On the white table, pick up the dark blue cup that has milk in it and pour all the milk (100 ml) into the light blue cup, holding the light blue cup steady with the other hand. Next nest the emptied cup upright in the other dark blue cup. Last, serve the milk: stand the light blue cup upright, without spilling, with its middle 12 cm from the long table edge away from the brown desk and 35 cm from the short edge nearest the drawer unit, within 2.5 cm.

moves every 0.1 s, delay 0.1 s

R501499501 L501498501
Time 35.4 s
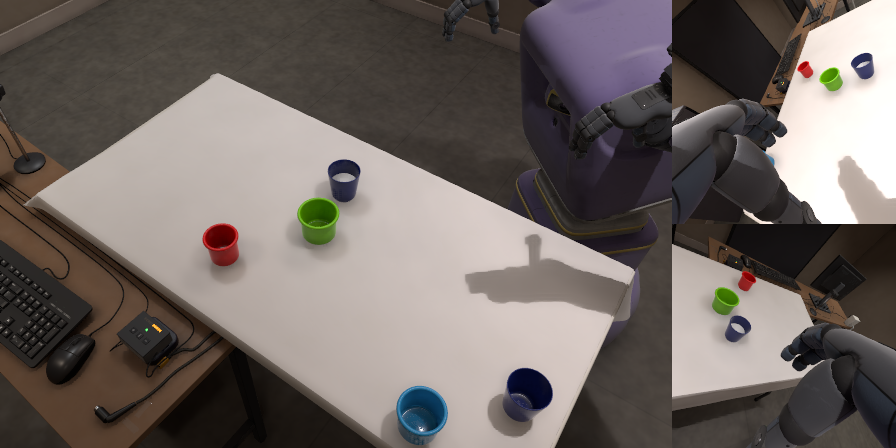C550 R572658516500600500401500484083t517489604i526592607m507592607e586639591 L610648415500600500599500517082t517511604i526408607m507408607e689650399

L501499500
L499500497501497501500
L497502491503493502500
L495504484504489502500
L492508477506485503500
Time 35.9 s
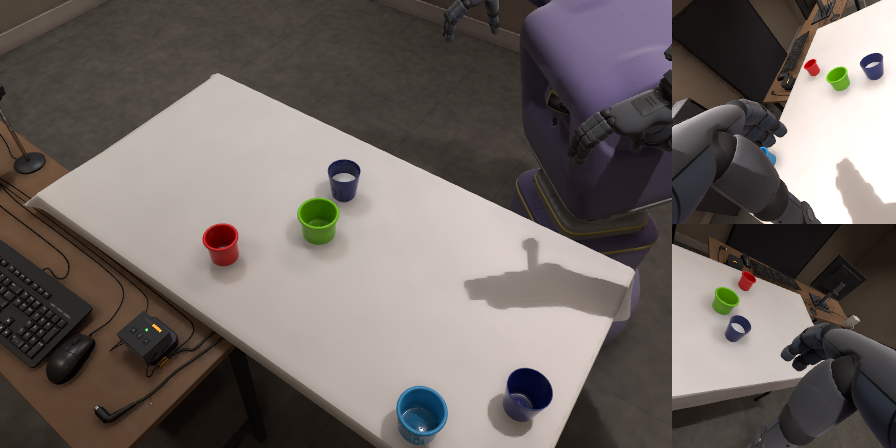C550 R572658516500600500401500484083t517489604i526592607m507592607e586639590 L609649412498600503597501524082t517511604i526408607m507408607e689652399

L490511470508481505500
L488515464509477505500
L486519459510474505500
L484524456510471506500
L483530453511469506500
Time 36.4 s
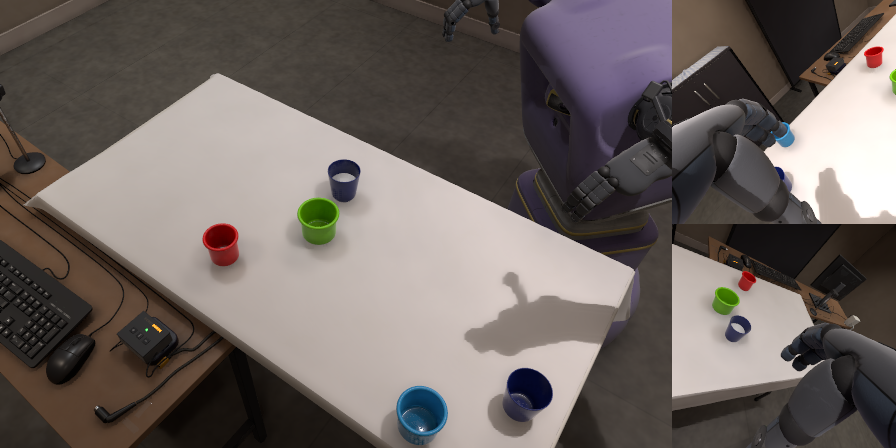C550 R572658516500600500401500484083t517489604i526592607m507592607e586639590 L601658393485597517578501562082t517511604i526408607m507408607e686661395

L483535452511468506500e489526493
L483541452509467507500e488527494
R501498502 L482544455508466507500e485530494
L481546458507467507500e482530495
L482549463504468506500e479529497
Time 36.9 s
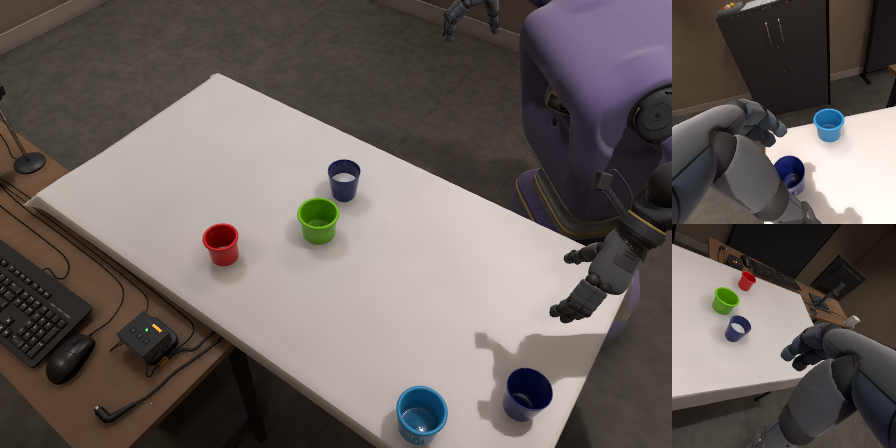C550 R572658516500600500401500484083t517489604i526592607m507592607e586639591 L589680366461590519528492596082t517511604i526408607m507408607e679676391

L481549469502469506500e475530499
L479546475499471508500
L479542481497474508500e472529503
L478539487496477508500e472528505
L476532492494480509500e472526507
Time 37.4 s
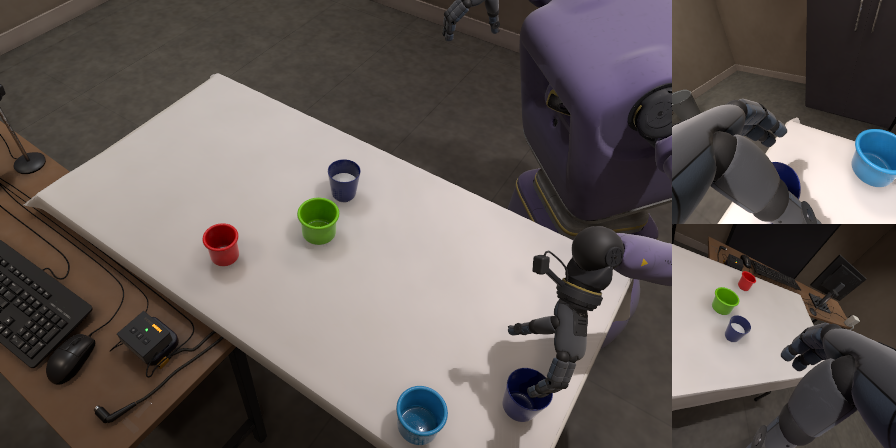C550 R572658516500600500401500484083t517489604i526592607m507592607e586639591 L577705350445583494475491596082t517511604i526408607m507408607e668691391

L477526497492484509500e473521507
L477521502491487509500e475518508
L478515505491489510500e476514508
L480511507492491509500e479513509
L482507508493494508500e481512508
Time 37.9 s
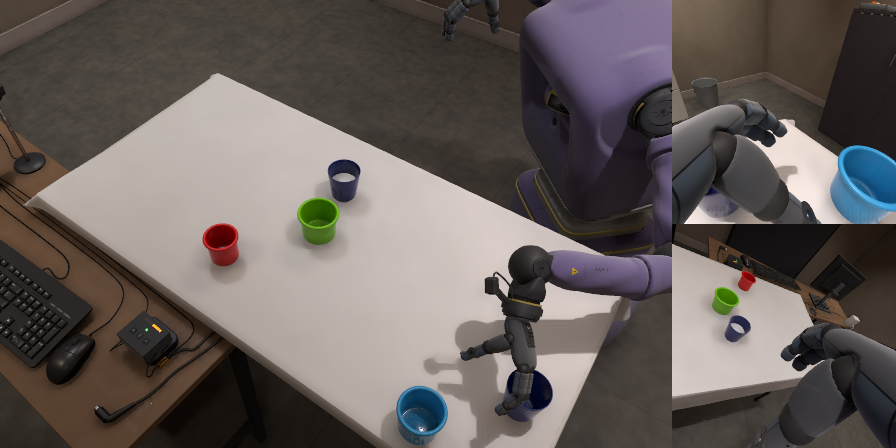C550 R572658516500600500401500484083t517489604i526592607m507592607e586639591 L564718348436570467451497587082t517511604i526408607m507408607e655702395

L485505508494496507500e484509507
L488502507495497506500e487507506
L492499506496498504500e490505505
L496500504498499502500
L499499502499500501500
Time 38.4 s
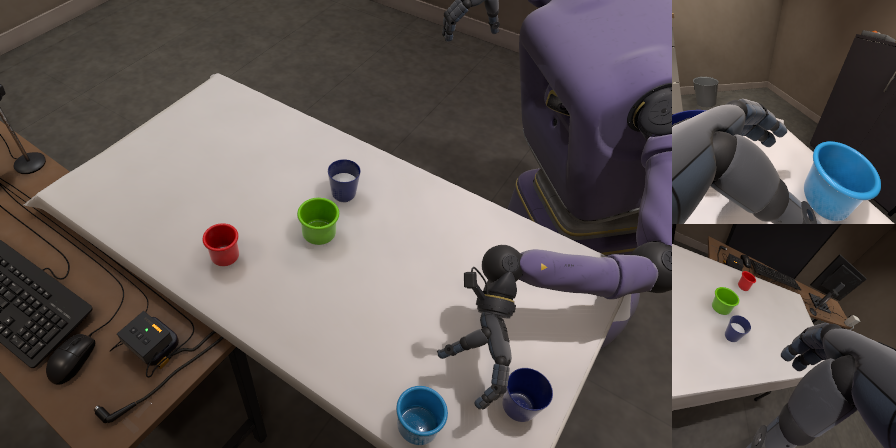C550 R572658516500600500401500484083t517489604i526592607m507592607e586639591 L556721351432559456446500584082t517511604i526408607m507408607e648706398

hold
hold
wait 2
L502497502
L503496502
hold
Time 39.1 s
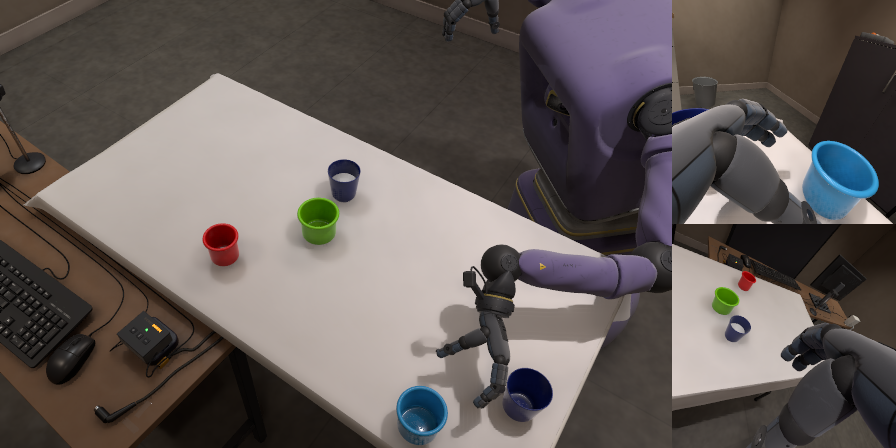C550 R572658516500600500401500484083t517489604i526592607m507592607e586639591 L556720351432559456446500584082t517511604i526408607m507408607e648706398

hold
hold
L497502499
L493508496
L487515491
L483519487
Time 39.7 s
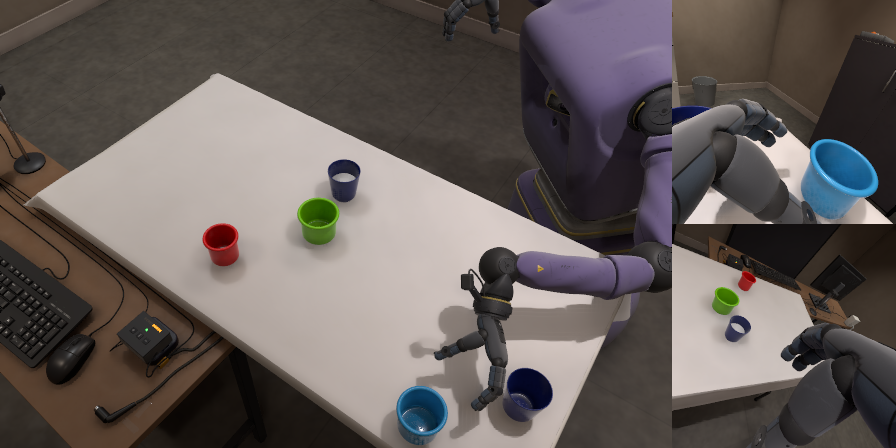C550 R572658516500600500401500484083t517489604i526592607m507592607e586639591 L555722350432559456446500584082t517511604i526408607m507408607e646707399

L481518486
L481515486
L481509487
L482504489
L487501493
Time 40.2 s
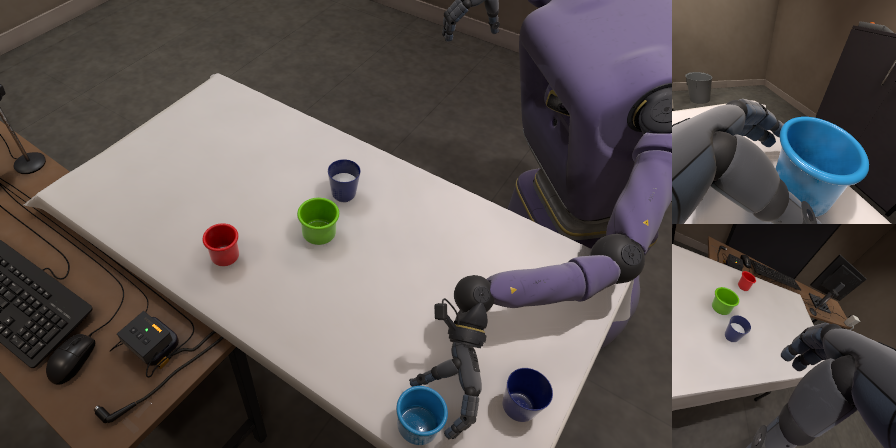C550 R572658516500600500401500484083t517489604i526592607m507592607e586639591 L544732342432559456446500584082t517511604i526408607m507408607e632709406

L492499496
hold
L501498501
hold
hold
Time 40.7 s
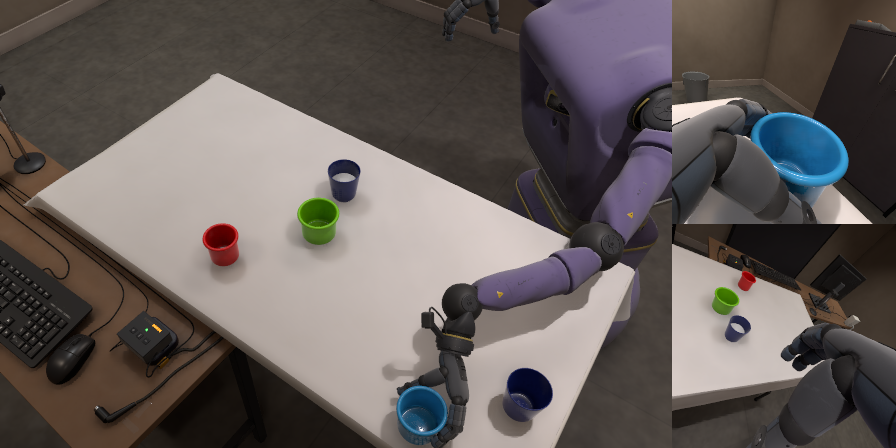C550 R572658516500600500401500484083t517489604i526592607m507592607e586639591 L540733339432559456446500584082t517511604i526408607m507408607e625707411

Lt500496501i500505500m500505500
hold
L501497501i500505500m500505500
Lt500493501i500505500m500505500
Li500505500m500505500
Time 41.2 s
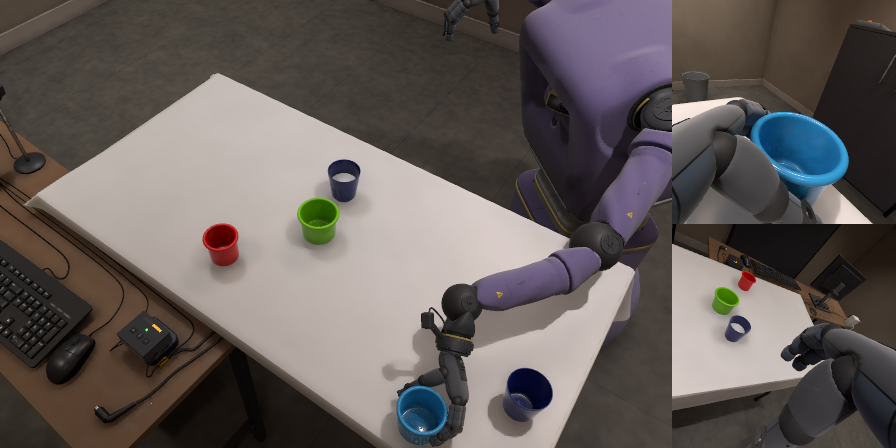C550 R572658516500600500401500484083t517489604i526592607m507592607e586639591 L540733339432559456446500584078t517507605i526413607m507413607e625707411

Lt500494500i500505500m500505500
Lt500496500i500505500m500505500
Lt500501500i500501500m500501500
Lt500492501i500506500m500503500
Lt500482501i500511500m500505500
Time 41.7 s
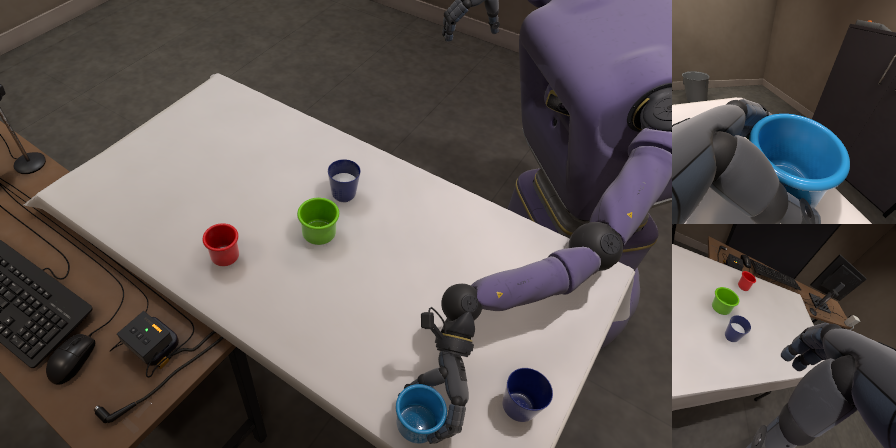C550 R572658516500600500401500484083t517489604i526592607m507592607e586639591 L540733339432559456446500584069t517503606i526418606m507418606e625707411

Lt501475500i500516499m500508500
hold
Lt501476499i500518499m500510500
hold
Lt501477499
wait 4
L502497502
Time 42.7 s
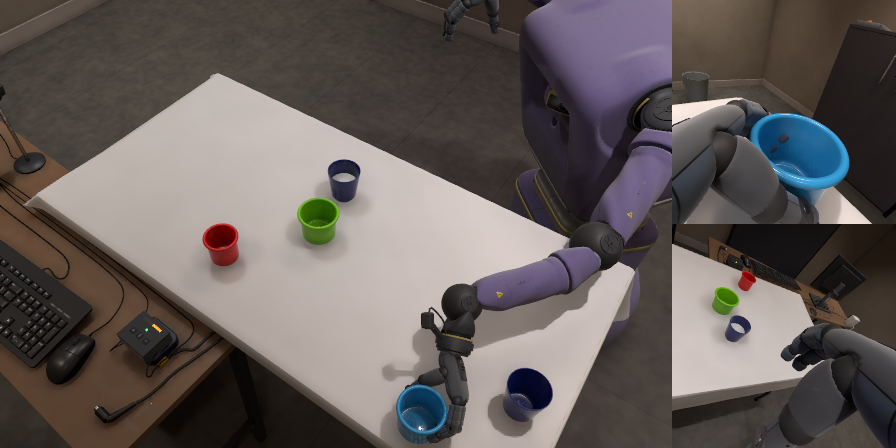C550 R572658516500600500401500484083t517489604i526592607m507592607e586639591 L540733339432559456446500584065t517499606i526419606m507419606e625707411

hold
hold
L502494504500501500500
L502489507500503500500
L503485514500506500500
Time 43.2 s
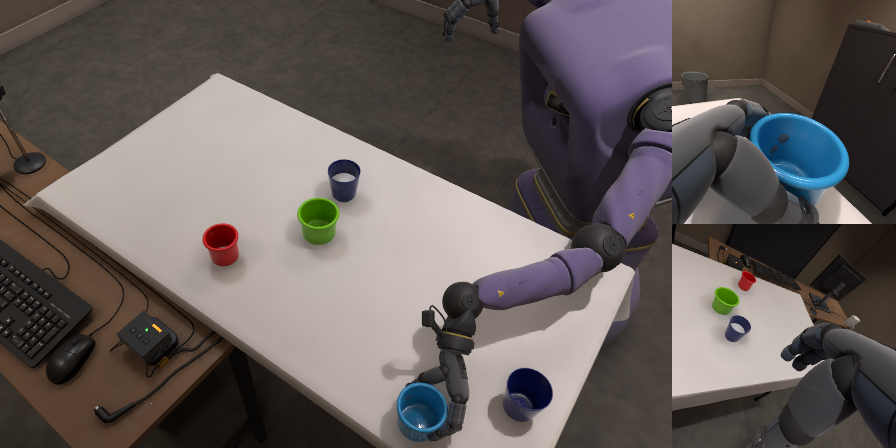C550 R572658516500600500401500484083t517489604i526592607m507592607e586639591 L540732340431559457447500585065t517499606i526419606m507419606e626707410

L504485523500509500500e523501486
L505487534500512501500
L505490543500514500500
L505493549500515500500
L505496552500516500500
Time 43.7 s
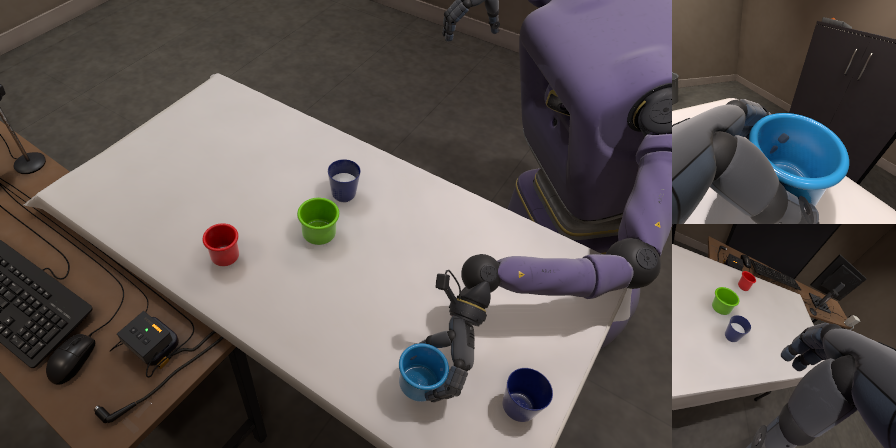C550 R572658516500600500401500484083t517489604i526592607m507592607e586639591 L541726357424559472466500594065t517499606i526419606m507419606e640709402

L505498553500516500500e519499493
L505498553500515500500e515498494
L505498553501515500500e511500496
L504499554501516500500e509501498
L504498552500515501500e506501499
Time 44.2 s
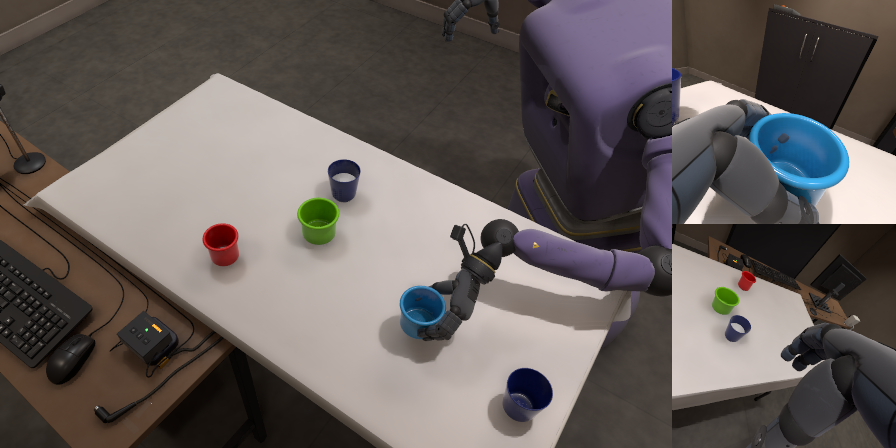C550 R572658516500600500401500484083t517489604i526592607m507592607e586639591 L543726387419559496494500600065t517499606i526419606m507419606e650709398

L505498552500515501500
L504498553500516500500
L504498553500515500500
L504498553500515500500
L504498553500516500500e493505504
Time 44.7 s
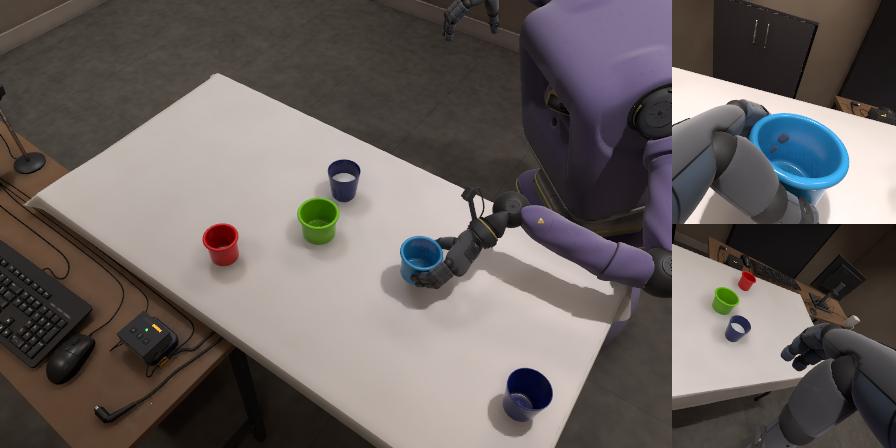C550 R572658516500600500401500484083t517489604i526592607m507592607e586639591 L546726417421558519523500597065t517499606i526419606m507419606e653710398

L504498552500515500500e491504505
L504497553500515500500e489507507
L504497553500515500500e487510508
L504499553500515500500e485511509
L503500551500515500500e485511511
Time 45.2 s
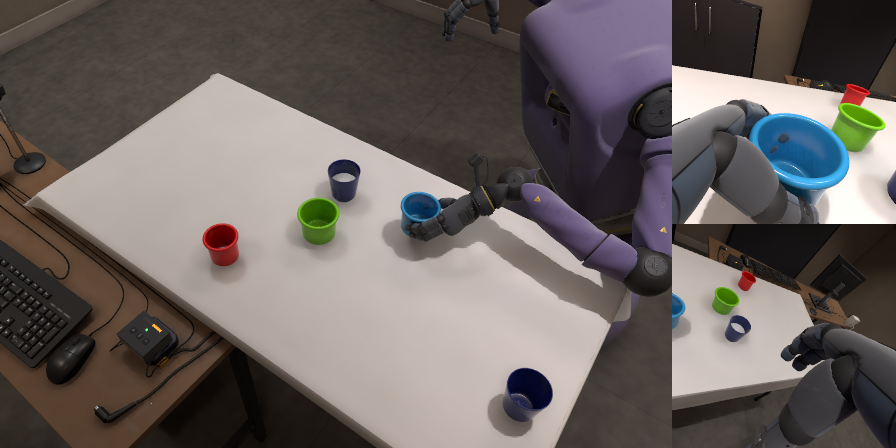C550 R572658516500600500401500484083t517489604i526592607m507592607e586639591 L548726446430559540550500587065t517499606i526419606m507419606e648714401

L503500549501515500500e485510511
L503502543501514501500e488509510
L503506534500512500500
L502506522500509500500
L502505513500506500500
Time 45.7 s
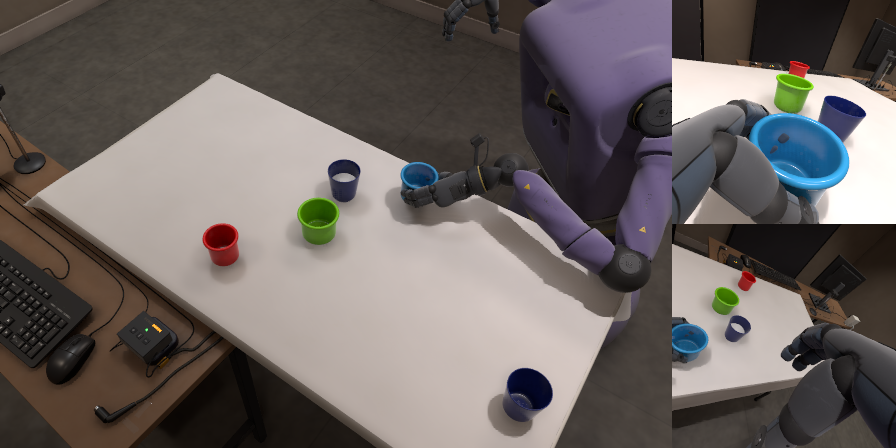C550 R572658516500600500401500484083t517489604i526592607m507592607e586639590 L549729469442559557570500571065t517499606i526419606m507419606e641719407

L501502506
hold
L501499500
hold
hold
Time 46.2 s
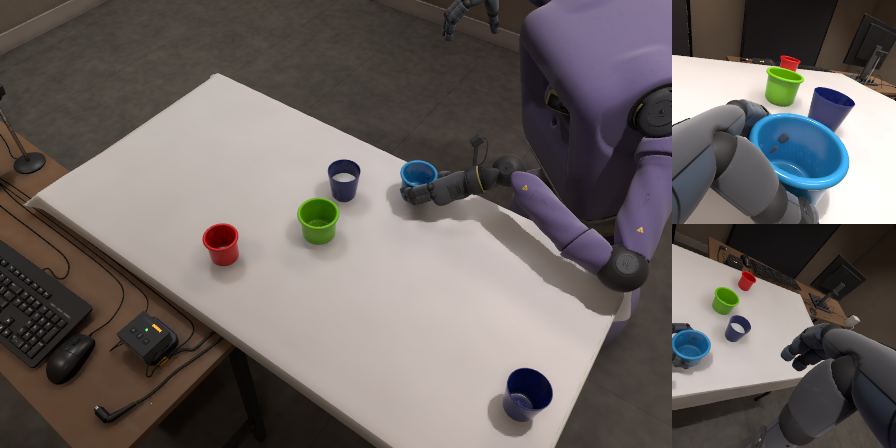C550 R572658516500600500401500484083t517489604i526592607m507592607e586639590 L549730471444559559573500569065t517499606i526419606m507419606e641720407

hold
L500498500
hold
L500499500t502477500
hold
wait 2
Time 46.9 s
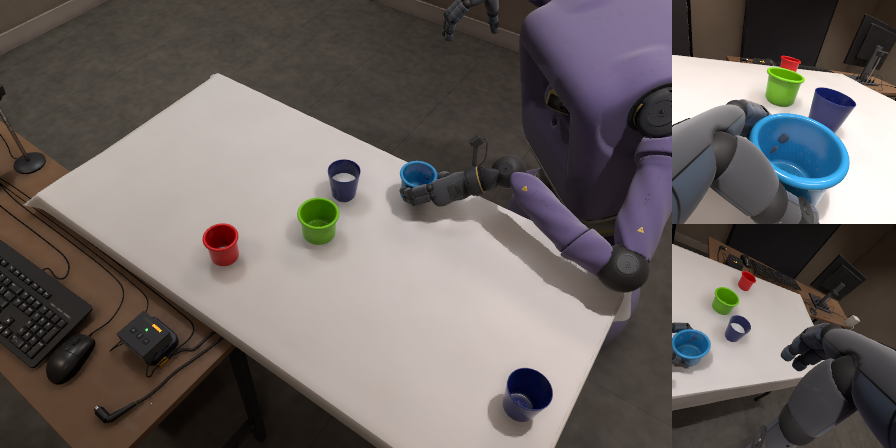C550 R572658516500600500401500484083t517489604i526592607m507592607e586639591 L549730471444558559573500569065t517500606i526419607m507419607e641720407

L501499501
L501502501
L501504501
L501504501499500500500
L501504501
L501504501499500499500
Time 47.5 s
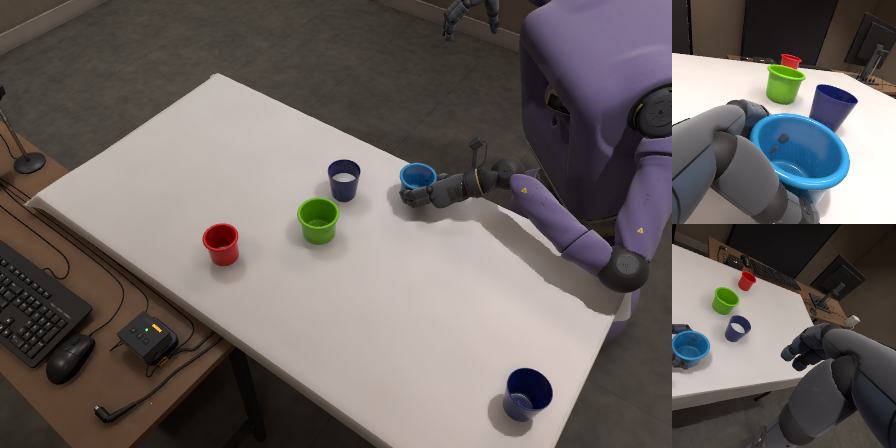C550 R572658516500600500401500484083t517489604i526592607m507592607e586639590 L549732471444559559573500569065t517500606i526419607m507419607e641721408

L501504501
L501504501
L501505501
L501498500
hold
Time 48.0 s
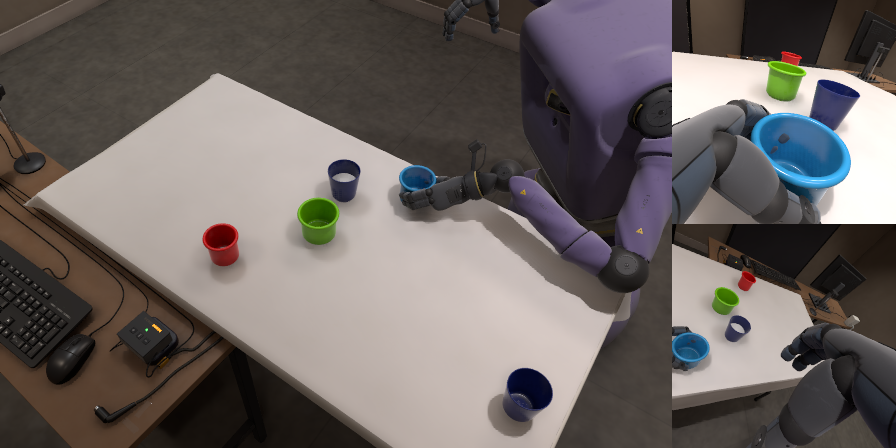C550 R572658516500600500401500484083t517489604i526592607m507592607e586639590 L549734471444559558573501569065t518500606i526419607m507419607e642722408

hold
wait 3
Lt500485501i500510500m500505500
Lt500498500i500502500m500501500
Lt500502500i500498500m500498500
Lt500503500i500496500m500496500
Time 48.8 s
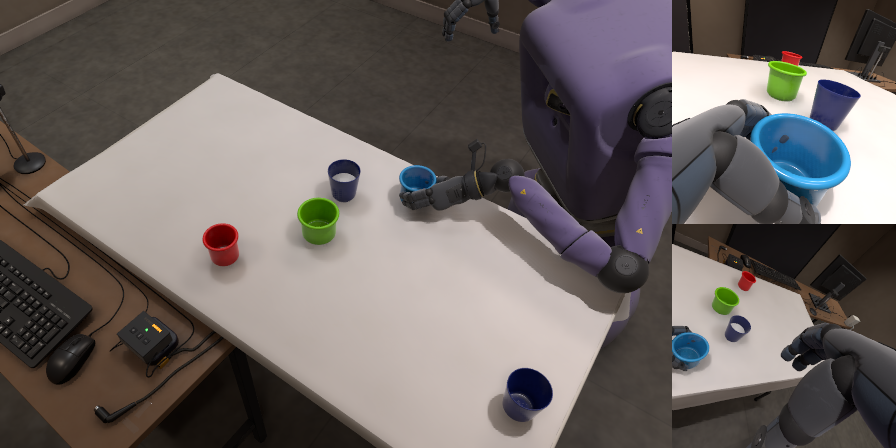C550 R572658516500600500401500484083t517489604i526592607m507592607e586639590 L549734471445560558573500569066t518501606i526419606m507419606e642721408

Lt500507499i500491500m500491500
R501499501 L502498500t500508498i500490500m500491500
R499502500498500500500 L503498498i500493500
R496505499496499499500e498502505 L505497496t499504499i500497500
R492509499494499498500e497504511 L510496491
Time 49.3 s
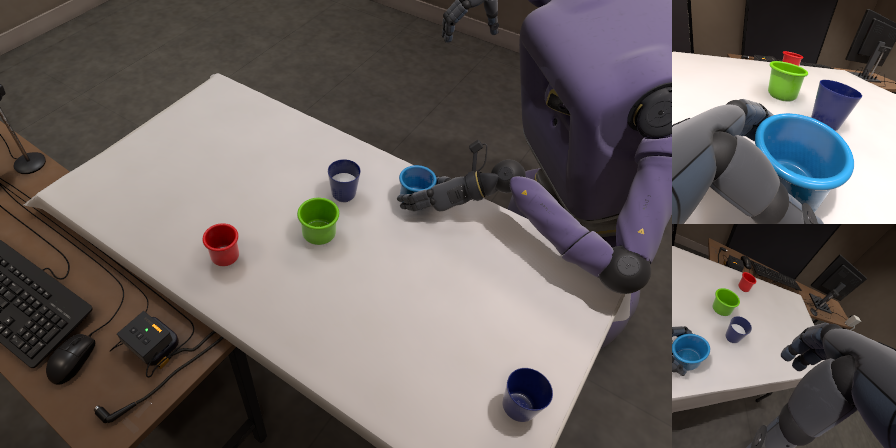C550 R572659515501600498401500484083t517489604i526592607m507592607e585640591 L550734470445560558573500569082t518510604i526408607m507408607e642721407

R489513497492499498500e493511512 L515493487
R484519495489498497500e488520512 L518487482
R481523494487498497500 L519481480
R478527494484498496500e482539515 L514475482
R476530493482497495500e482546516 L504473486500501500500
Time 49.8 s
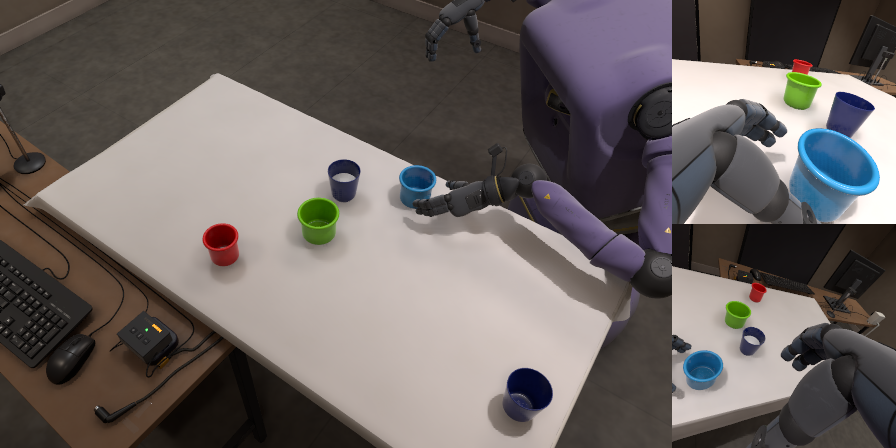C550 R563669512506598479402502481083t517489604i526592607m507592607e581647598 L558728461445560558573500569082t517511604i526408607m507408607e651713400

R475532492482497495500 L489475492
R479530491482498496500 L476477497
R480533491482498496500 L463484503
R482534490482497496500 L454489506499501500500e459506519
R485535490482497495500 L451493509e457504522
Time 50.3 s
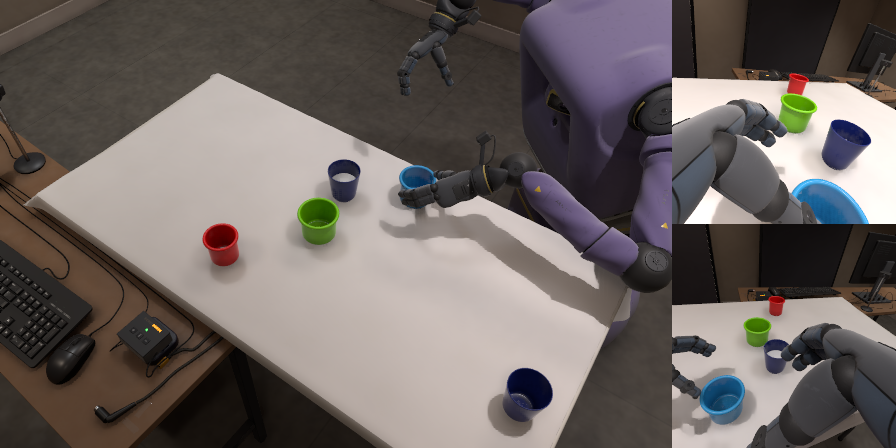C550 R551686506515586451403503476083t517489604i526592607m507592607e574670606 L548717458445560559573500568082t517511604i526408607m507408607e645709400

R488535489482498495500 L452495509500501500500e459503524
R490536488482498496500 L457498509
R492536487482498496500 L464499508
R493534488484498496500 L476499505499500500500
R494530490486498496500 L486499503
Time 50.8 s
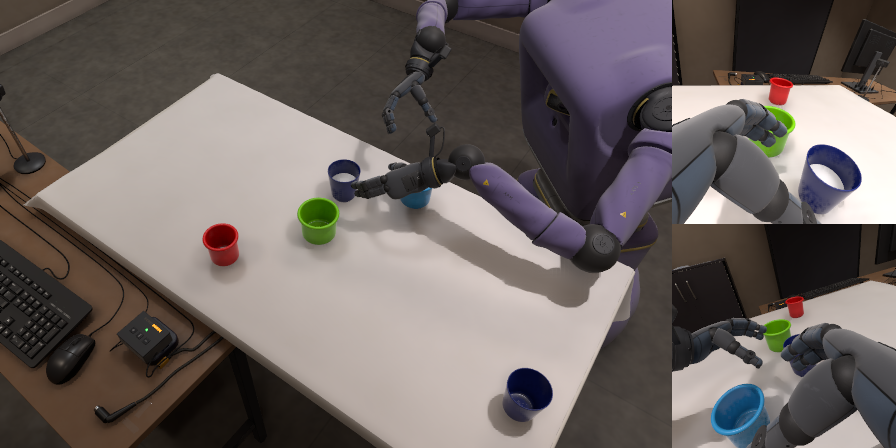C550 R544708498525561425405502470083t517489604i526592607m507592607e575695610 L522716463447560560575500567082t517511604i526408607m507408607e626711412

R496525491488498497500 L494498502
R497520493490499498500 L498499501
R498513495493499498500
R499508498495499499500 L500499501
R500504499
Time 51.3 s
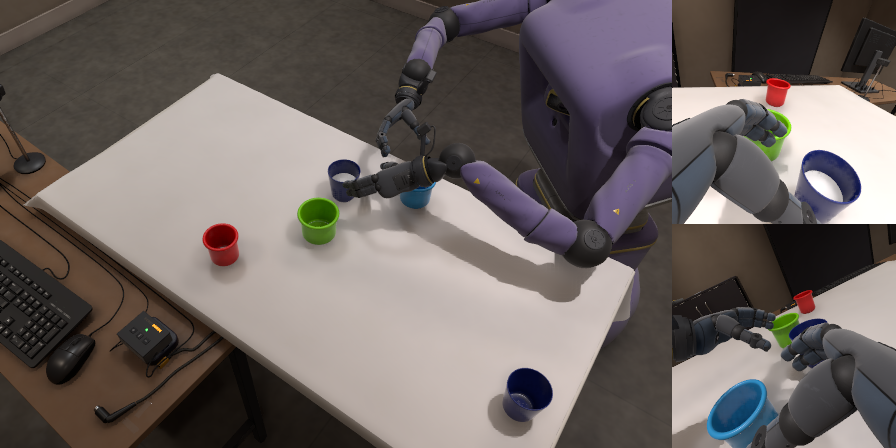C550 R541719494530545416406500466083t517489604i526592607m507592607e578708608 L519716463447561559574500567082t517511604i526408607m507408607e622710415

hold
hold
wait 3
R503497501
hold
hold
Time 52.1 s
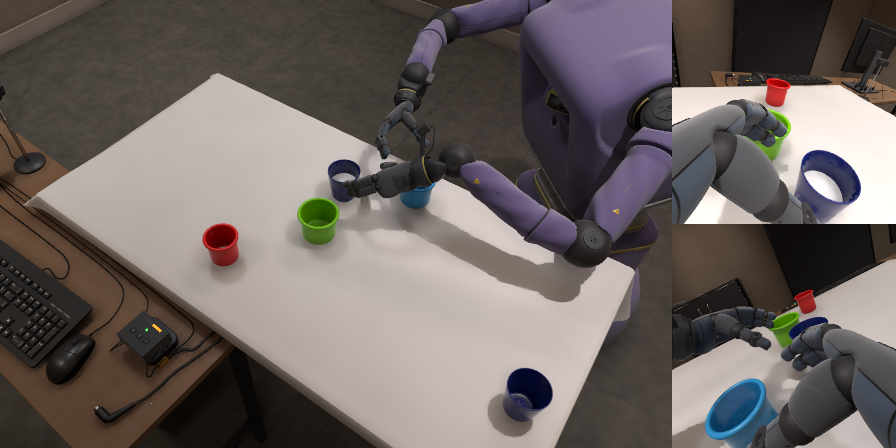C550 R541720494530544415406499466083t517489604i526592607m507592607e579709608 L519716463447561559574500567082t517511604i526408607m507408607e622711415

R502498500
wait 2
R503503498 L499500503
R504508494 L496503506
R505516488 L492508510
R507523483500501499500 L488512513
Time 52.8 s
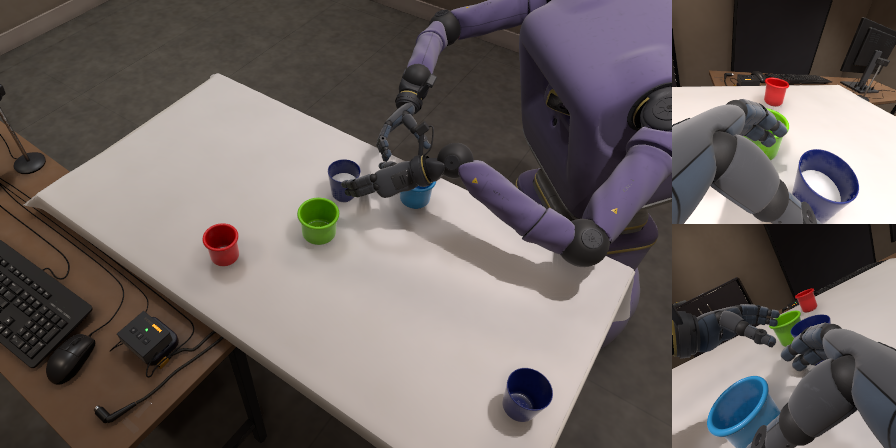C550 R542721492530544415406499466083t517489604i526592607m507592607e579711606 L518717464447561559574500567082t517511604i526408607m507408607e621711416

R509524480 L486514516
R509519478 L486512516
R509512478 L487508515e488501516
R509507479 L489506513
R508503484 L493503510
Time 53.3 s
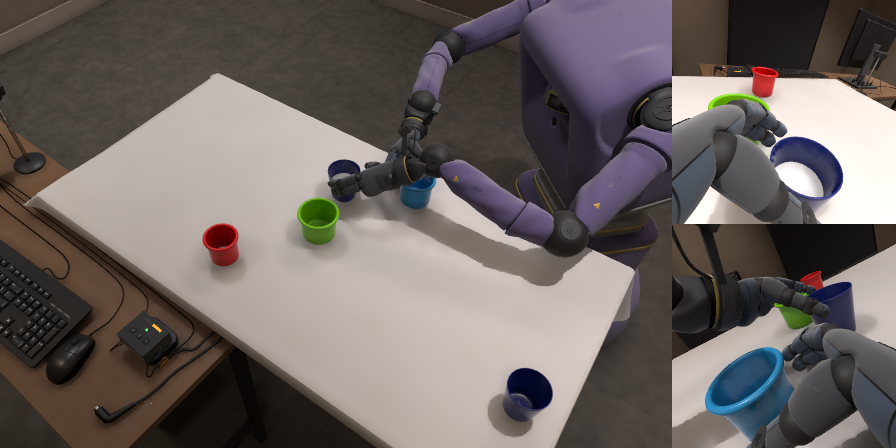C550 R546733481530543415406500467083t517489604i526592607m507592607e582719596 L510724472447561559575500567082t517511604i526408607m507408607e615714425

R506501490 L496502507
R503500495 L498500504
hold
R501498501
hold
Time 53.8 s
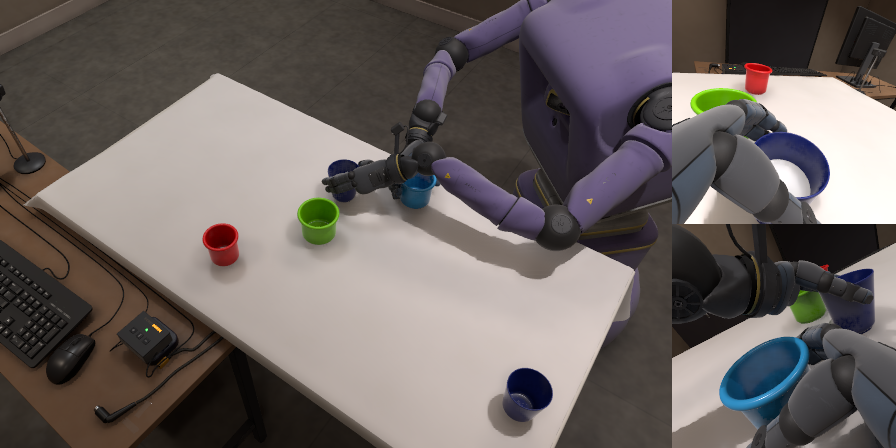C550 R548734476530544415406500467083t517489604i526592607m507592607e583721590 L507725475447561559574500567082t517511604i526408607m507408607e613714428

hold
L501498501
hold
hold
R501499501
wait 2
Rt500503501i500497500m500497500 Lt500497501i500503500m500503500
Rt500504501i500495500m500495500 Lt500495501i500505500m500505500
Rt500504501i500495500m500495500
Rt500506501i500495500m500495500 Lt500495501i500505500m500505500
Rt500506500i500495500m500495500 Lt500494500i500505500m500505500
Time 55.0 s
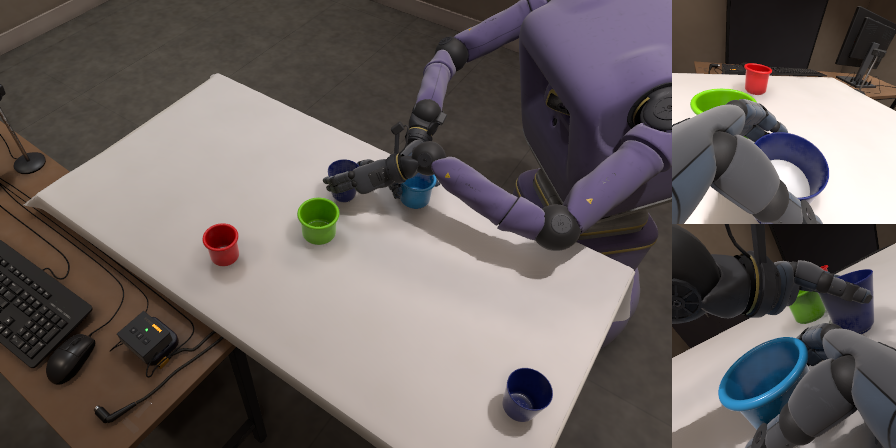C550 R547734476530544415406500467079t517493605i526588607m507588607e583721590 L507725475447561559574500567079t517507605i526412607m507412607e613714428

Rt500505500i500495500m500495500 Lt500494500i500505500m500505500
Rt500504500i500495500m500495500 Lt500495500i500505500m500505500
Rt499500500i500499500m500495500 Lt500499500i500499500m500505500
Rt500501500m500499500 Lm500505500
Rt500510501i500495500m500498500 Lm500505500
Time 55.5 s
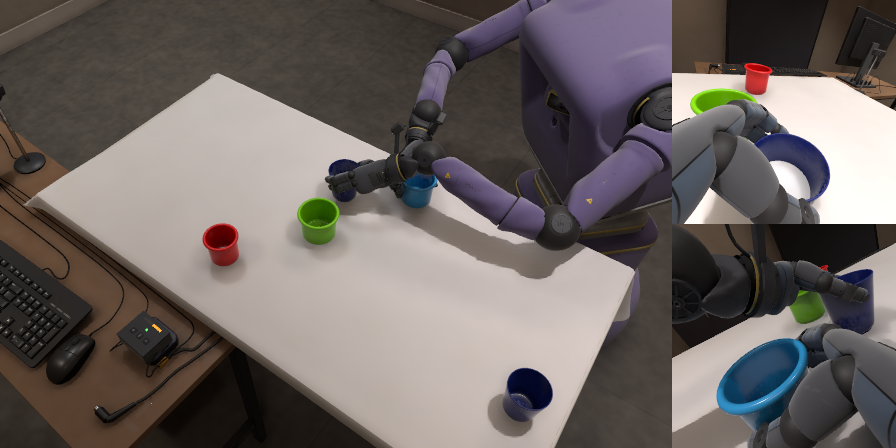C550 R547734476530544415406500467069t517498605i526582606m507582606e583721590 L507725475447561559574500567069t517502605i526417606m507417606e613714428

Rt501520501i500489500m500495500
Rt501526499i500483499m500491500
Rt501524499 Lt500499500
Rt501524499i500482499m500490500 Lt500492501i500505500m500502500
Lt500483501i500511500m500506500
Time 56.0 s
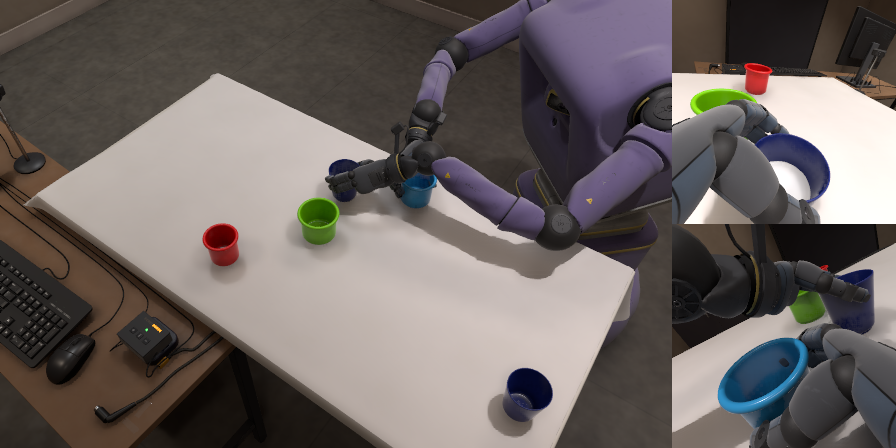C550 R547734476530544415406500467065t517501606i526582606m507582606e583721590 L507725475447561559574500567069t517502605i526417607m507417607e613714428

Lt501475500i500517499m500509500
L502496500t501475499i500518499m500509500
L502493500i500518499m500510500
L503488499500501501500t502476499
L505484498500503501500t503477499i500519499
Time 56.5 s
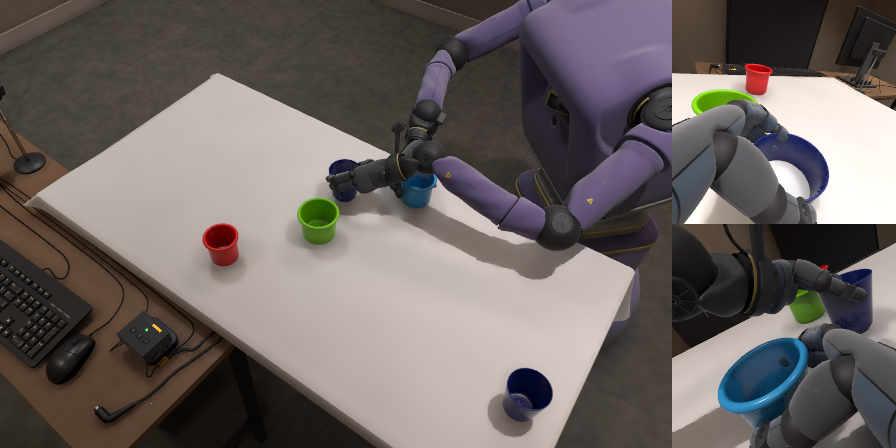C550 R547734476530544415406500467065t517501606i526582606m507582606e583721590 L508725475447561559574500567064t515498606i526418606m507418606e613714428

L509481496499504500500
L513480494499506500500
L518480491498509501500
L523481488497511501500
L527483486497513501500e519486474
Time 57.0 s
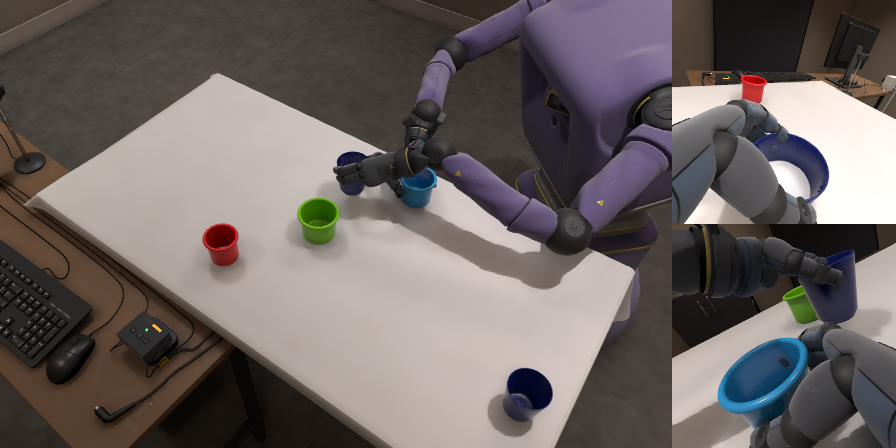C550 R547734476530544415406500467065t516501606i526582606m507582606e583721590 L513716472453562563581502559064t515498606i526418606m507418606e616710421

L530486485497515502500e523485472
L531488484496516502500t504477499
L531490484494516502500
L528492487493514503500
L524495490492512503500
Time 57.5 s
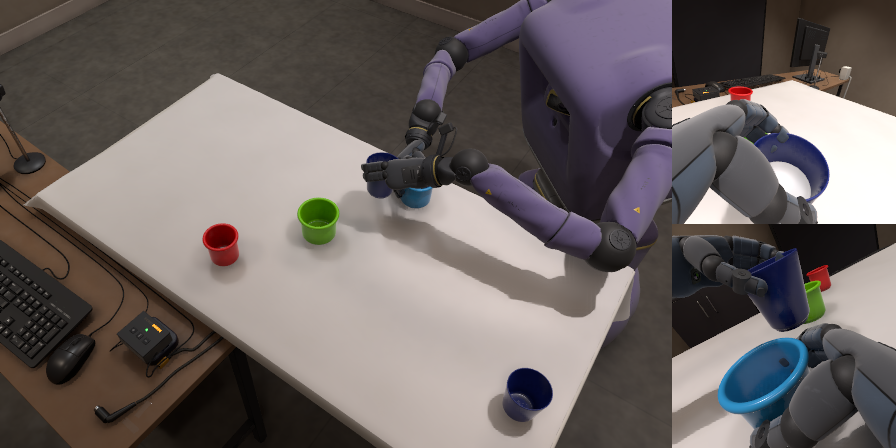C550 R547734476530544415406500467065t516501606i526582606m507582606e583721591 L529709463469566569594508534064t516498606i526418606m507418606e629702406

L520497494491509504500
Rt503523499 L516499497489507506500
L511501500489504507500
L507502502489502507500
R501498501 L505503504490501506500
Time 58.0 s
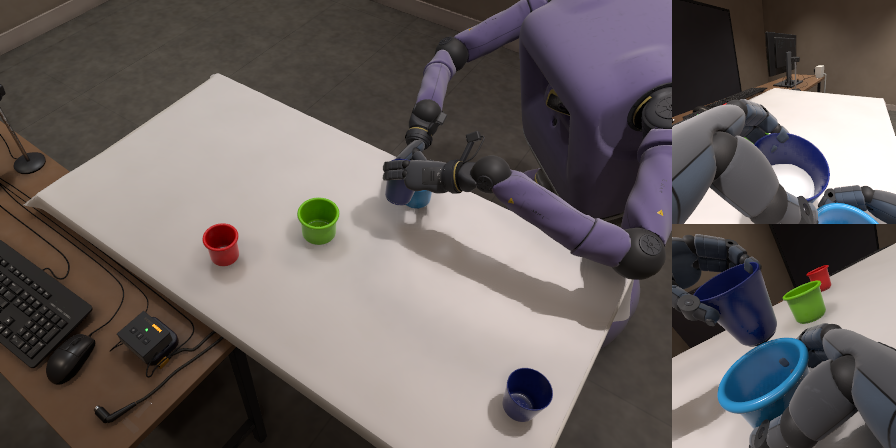C550 R548734476530544415406500467065t517501606i526582606m507582606e583721590 L539709459472575560596522517064t517499606i526418606m507418606e637699400

L503502504492500505500
L502501503494500504500
L502500503496500503500
hold
L501498501499500500500
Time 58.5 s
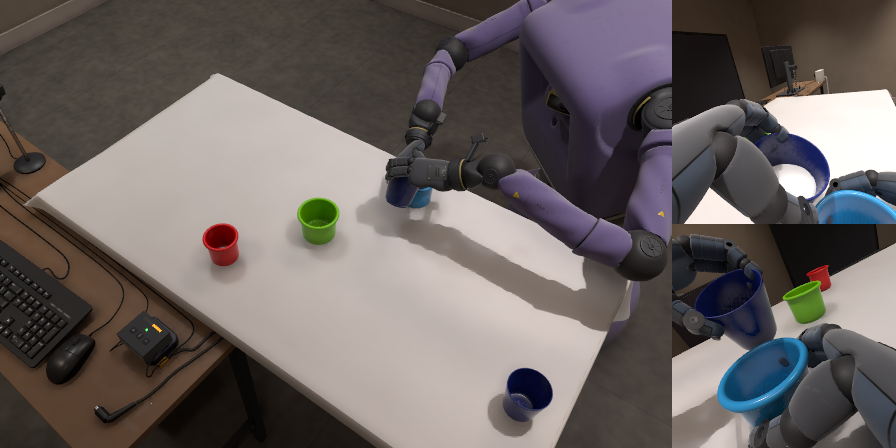C550 R547734476530544415406500467065t518501606i526582606m507582606e583721590 L540711460466580550594533512064t517499606i526418606m507418606e638700400

hold
hold
hold
hold
Rt501523499
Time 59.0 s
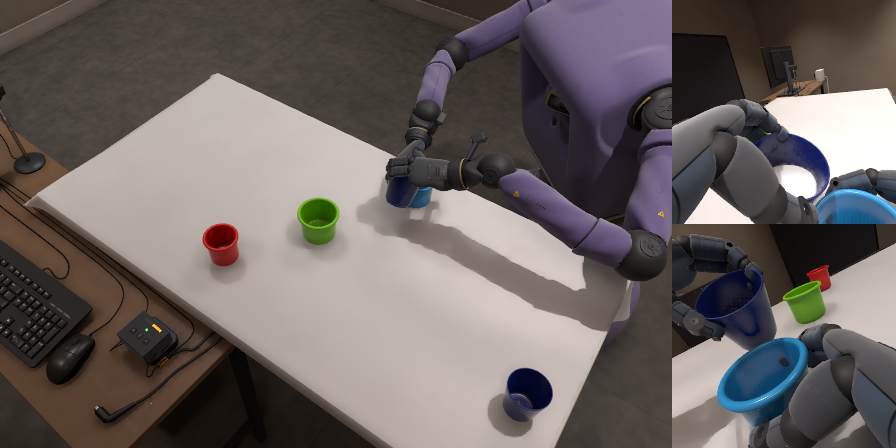C550 R547734476530544415406500467065t518501606i526582606m507582606e583721590 L540711460466580549594533512064t517499606i526418606m507418606e638700400

hold
hold
hold
hold
L502498502498500502500
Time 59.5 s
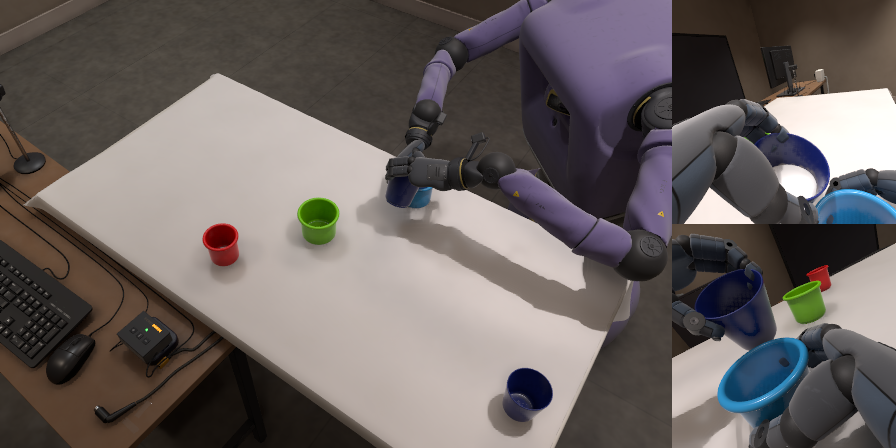C550 R547734476530544415406500467065t517501606i526582606m507582606e583721590 L540711460466580549594533512064t517499606i526418606m507418606e638700400

L503498503496500503500
L504498504494500504500
L504498505492499506500
L505499505489499507500
L506499506487500508500
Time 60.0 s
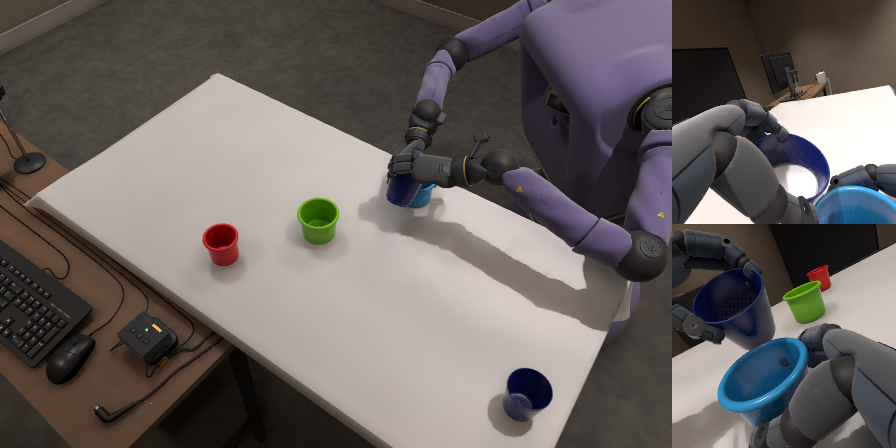C550 R547734476530544415406500467065t517501606i526582606m507582606e583721590 L541711461460582542591539509065t517499606i526418607m507418607e639701400

L506499507487500508500
L505499507488500508500
L505498506489500508500
L505498506490500507500
L504499506490500506500e497501502
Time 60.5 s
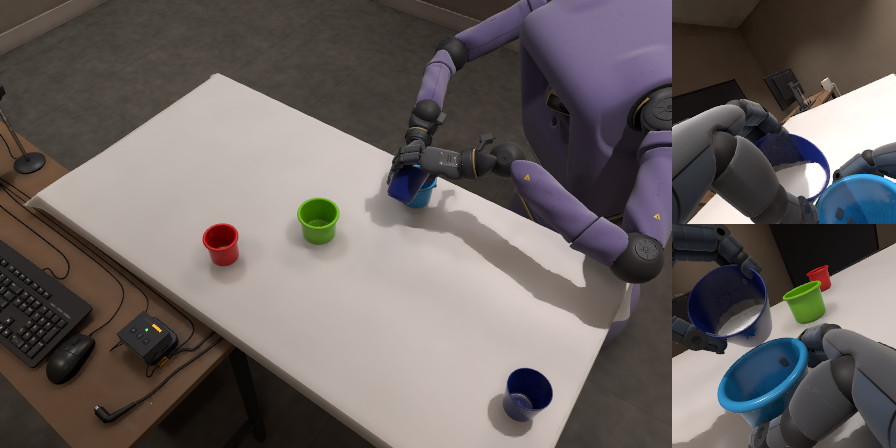C550 R547734476530544415406500467065t517501606i526582606m507582606e583721590 L543711464448582522584554499065t517499606i526418607m507418607e638703401

L504499505490500506500
L504498505490500507500
L504499505490500506500
L504499506491500506500
L503498505490500506500
